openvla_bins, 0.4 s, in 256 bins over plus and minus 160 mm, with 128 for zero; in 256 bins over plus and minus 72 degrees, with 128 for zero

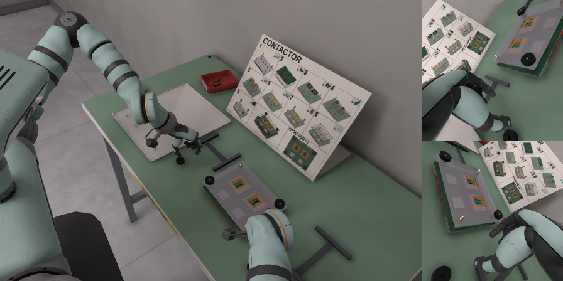R 130 224 767, 0 71 71, 39 -65 65, 26, tips 13 13 104, 13 66 105, 5 37 62. L -68 37 967, 1 71 70, -98 15 -15, 26, tips 13 -13 105, 12 -66 106, 6 -37 62. Base. Camera 1647, 0 -71 -70

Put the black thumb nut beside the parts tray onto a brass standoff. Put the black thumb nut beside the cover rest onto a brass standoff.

118 139 122 128 109 110 82 128 128 128 128 128 128 128 128 128 118 121 138 128 120 120 81 128 128 128 128 128 128 128 128 128 128 128 128
